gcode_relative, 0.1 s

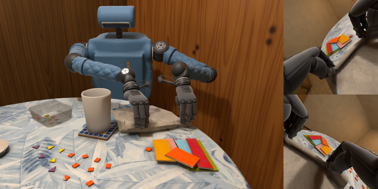R 713 180 802, 33 14 -93, 86 36 36, 0, tips 16 36 124, 24 52 125, 6 52 126, -13 48 121. L 649 334 793, 17 3 -98, -97 -19 -18, 0, tips 16 -36 124, 24 -53 125, 6 -51 126, -13 -48 121. Camera 1354 215 1140, -94 -6 -33, -6 100 0

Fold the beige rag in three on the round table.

T1 G91 G1 X-0.7 Y-0.6 Z-1.5
T1 M100 (thumb) -2.0 -11.0 7.0
T1 M100 (index) 1.1 10.2 5.5
T1 M100 (middle) 0.0 8.7 2.3
T1 M100 (ring) -1.4 6.1 1.0
T2 G91 G1 X-0.2 Y-0.1 Z-1.2
T2 M100 (thumb) -1.4 12.5 7.6
T2 M100 (index) 1.2 -9.3 4.5
T2 M100 (middle) 0.0 -9.5 3.2
T2 M100 (ring) -0.6 -5.9 1.0
